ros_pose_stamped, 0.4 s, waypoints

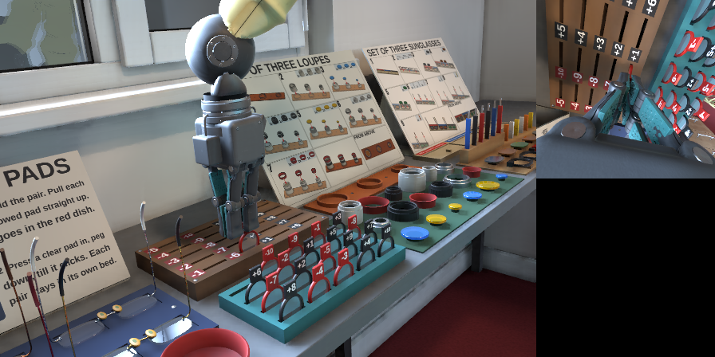R 632 33 47, 0 0 -100, -99 10 0, 3. Camera 198 463 294, 63 -72 -30, -77 -64 -8
pose: {position: {x: 0.6318, y: 0.0333, z: 0.0469}, orientation: {x: 0.669, y: -0.743, z: 0.000, w: 0.002}}
gripper: {position: 0.0027}

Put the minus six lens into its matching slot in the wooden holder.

pose: {position: {x: 0.6314, y: 0.0338, z: 0.0379}, orientation: {x: 0.669, y: -0.743, z: -0.001, w: -0.002}}
gripper: {position: 0.0177}
